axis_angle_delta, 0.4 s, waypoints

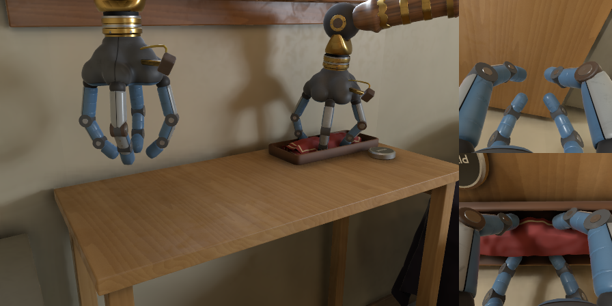R 627 58 788, 11 4 -99, 42 90 9, 73, tips 0 -46 178, 47 1 179, 0 46 179, -47 0 179. L 375 507 870, 0 0 -100, -99 17 0, 45, tips 0 32 179, 32 0 179, 0 -32 179, -32 0 179. Base. Camera -301 459 1059, 94 -16 -29, -17 -98 -1

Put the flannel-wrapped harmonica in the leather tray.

right position: -0.1 0.0 1.8; gripper: 7.7; thumb: 0.0 -0.3 0.1; index: 0.2 -0.1 0.0; middle: -0.1 0.2 0.0; ring: -0.2 0.0 0.0
left position: 0.0 0.0 0.0; gripper: 4.5; thumb: 0.0 -0.1 0.0; index: 0.0 0.0 0.0; middle: 0.0 0.0 0.0; ring: 0.0 0.0 -0.1
base: 0.0 0.0 0.0
